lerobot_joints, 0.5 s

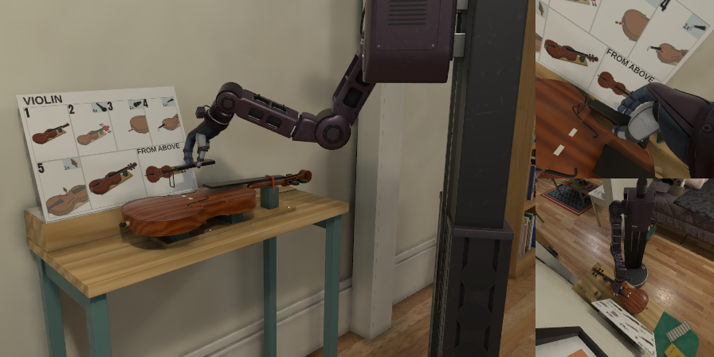R joints 21 4 -14 94 -11 -81 51, 557 -129 971, 12 18 -98, 82 -57 0, 24, tips 13 21 104, 20 56 105, 5 58 105, -8 35 47, -18 35 43. Torso joints 832. Base. Camera 68 1067 1248, 23 -94 -24, -97 -24 -1
{"j1.pos": 20.9, "j2.pos": 4.0, "j3.pos": -13.9, "j4.pos": 94.3, "j5.pos": -11.5, "j6.pos": -80.9, "j7.pos": 51.3, "grip.pos": 29, "thumb_x.pos": 13.0, "thumb_y.pos": 20.9, "thumb_z.pos": 104.0, "index_x.pos": 20.2, "index_y.pos": 56.2, "index_z.pos": 105.2, "middle_x.pos": 5.2, "middle_y.pos": 58.0, "middle_z.pos": 104.9, "ring_x.pos": -8.3, "ring_y.pos": 35.1, "ring_z.pos": 47.3, "little_x.pos": -18.5, "little_y.pos": 35.0, "little_z.pos": 42.9, "t1.pos": 831.6, "forward.pos": 0.0, "left.pos": 0.0, "turn_left.pos": 0.0}

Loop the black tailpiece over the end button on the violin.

{"j1.pos": 38.8, "j2.pos": -4.8, "j3.pos": -33.9, "j4.pos": 64.9, "j5.pos": -13.3, "j6.pos": -76.8, "j7.pos": 71.8, "grip.pos": 11, "thumb_x.pos": 15.6, "thumb_y.pos": 46.6, "thumb_z.pos": 94.6, "index_x.pos": 18.1, "index_y.pos": 43.2, "index_z.pos": 101.2, "middle_x.pos": 5.2, "middle_y.pos": 45.5, "middle_z.pos": 100.3, "ring_x.pos": -8.3, "ring_y.pos": 34.8, "ring_z.pos": 47.5, "little_x.pos": -18.2, "little_y.pos": 35.1, "little_z.pos": 42.8, "t1.pos": 831.8, "forward.pos": 0.0, "left.pos": 0.1, "turn_left.pos": 0.0}
